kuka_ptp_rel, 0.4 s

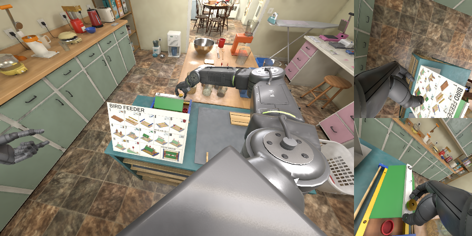R joints 77 66 -96 78 91 -35 -6, 582 -404 169, -2 -1 -100, 96 30 -2, 38, tips 13 14 104, 20 65 106, 5 65 106, -8 34 55, -18 33 50. L joints 117 66 -118 108 117 -59 135, 505 201 355, 22 -89 -40, 2 -41 91, 25, tips 13 -13 105, 13 -66 106, 6 -37 62, -8 -34 56, -18 -33 50. Torso joints 883. Base. Head -35 52. Camera 115 -44 686, 50 -35 -79, -57 -82 0

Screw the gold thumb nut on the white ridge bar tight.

R: PTP_REL {A1 -2.56, A2 -7.48, A3 6.90, A4 -18.35, A5 20.96, A6 -20.30, A7 -45.81}
R: GRIP(38.6)
L: PTP_REL {A1 0.08, A2 0.08, A3 0.01, A4 0.08, A5 0.00, A6 -0.06, A7 0.03}
L: GRIP(25.4)
